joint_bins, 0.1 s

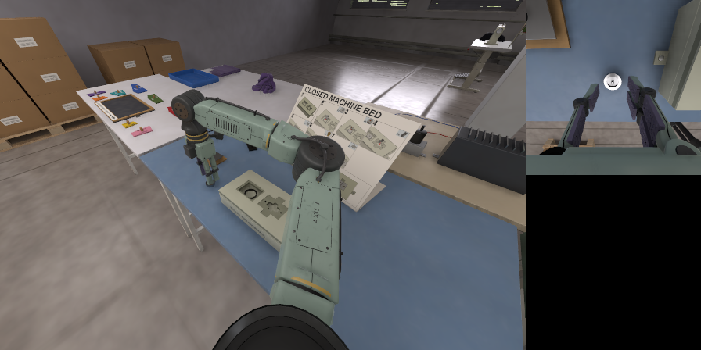R joints 10 98 -82 88 98 -99 -70, 685 313 54, 0 0 -100, -52 -86 0, 46. Torso joints 618. Base. Head 12 42. Camera 238 18 504, 72 16 -67, 21 -98 0

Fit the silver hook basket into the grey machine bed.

128 126 127 128 126 129 128 98 128 128 128 128 128 128
